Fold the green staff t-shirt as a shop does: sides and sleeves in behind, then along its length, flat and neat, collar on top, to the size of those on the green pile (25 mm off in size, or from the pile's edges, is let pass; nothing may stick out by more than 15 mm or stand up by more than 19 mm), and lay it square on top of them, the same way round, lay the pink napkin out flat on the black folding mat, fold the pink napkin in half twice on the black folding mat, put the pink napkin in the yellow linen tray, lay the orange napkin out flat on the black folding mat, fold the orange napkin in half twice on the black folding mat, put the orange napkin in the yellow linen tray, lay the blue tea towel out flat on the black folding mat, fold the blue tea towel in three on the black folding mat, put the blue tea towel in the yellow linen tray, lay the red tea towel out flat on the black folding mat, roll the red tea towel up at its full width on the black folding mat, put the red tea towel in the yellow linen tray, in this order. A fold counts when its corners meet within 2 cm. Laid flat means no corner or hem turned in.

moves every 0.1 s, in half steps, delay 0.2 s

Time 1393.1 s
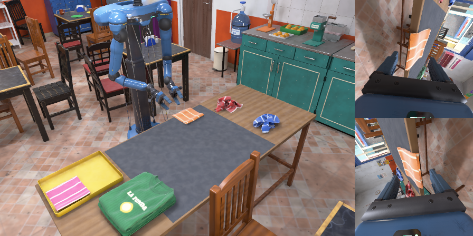C534 R474780715571543443472590533080e358731766 L497781734545543422528410467080e467732857

R502520498486500490500 L504522496486502490500
R504522498486500488500 L504520494486502488500
R506522496486500486500 L504520494484500486500
R506524494484500486500 L504522494484500486500
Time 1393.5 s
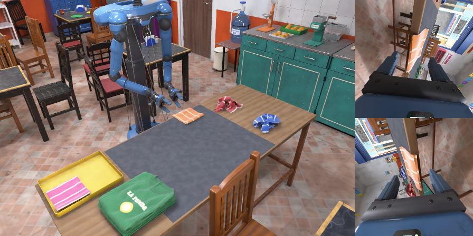C534 R475785714574530440480595523080e360732765 L497786734548530418520405477080e467733854

R506526494484500486500 L504524494484500488500
R506524494484500488500 L506524494484500488500
R506520492484500488500 L506522494484500486500
R506512494486500486500 L506514494484500486500
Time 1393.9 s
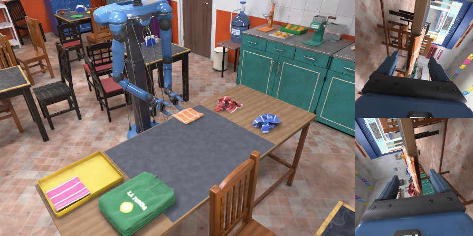C534 R476791713576515437490599511080e367734763 L498791732550515415510401488080e468734848

R504506498486500488500 L504506496486500488500
R500504500490500492500 L500502498492500494500
hold
R500498500 L500500500
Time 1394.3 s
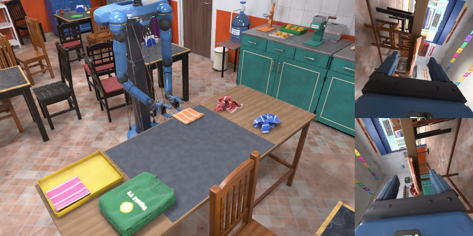C534 R477793712577501436499600500080e377735761 L499794731551501414500400499080e468736838

R500498500
hold
hold
R510490486500500500495 L508490488500500500495
R520480472500500500490 L516480476500500500490
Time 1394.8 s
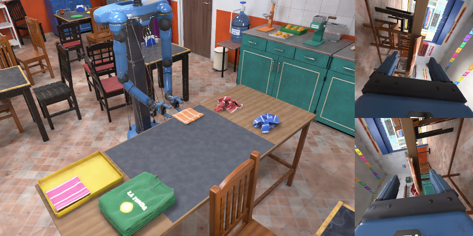C534 R477793712577500436500600500080e378736761 L499794731551501414500400500080e468736837

R527478464 L527478468
R527482462 L529482466
R525488468 L526486470
R520496476502500500492 L520494476500500500492
